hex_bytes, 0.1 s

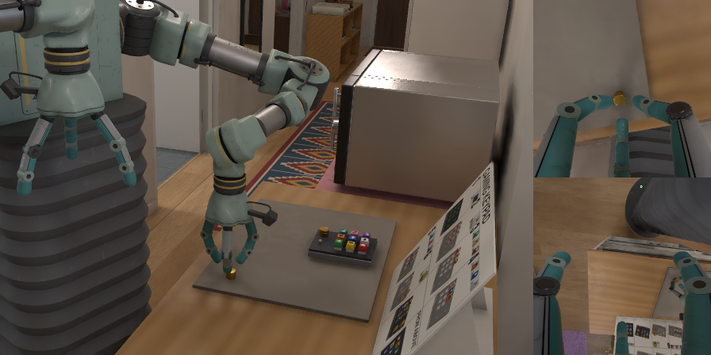R -263 371 893, 0 100 0, 65 0 76, 142, tips 0 -82 147, 71 41 147, -71 41 147. L -49 642 1123, 0 100 0, -2 0 -100, 32, tips 0 24 146, 21 -12 146, -21 -12 146. Base. Camera 690, 1 38 92, 100 -4 0

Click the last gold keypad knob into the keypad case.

80080080080080080000080080080080080080080080080081F7F182A800800800C62800800800800800800800800800800800800
